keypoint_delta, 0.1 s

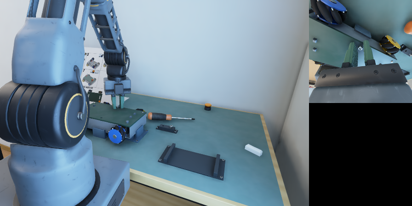R -135 279 709, -1 100 2, 95 0 32, 18. Base. Camera 362, 1 35 94, 100 -3 0

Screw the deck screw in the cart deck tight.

R499500500501500499501500500 B500500500
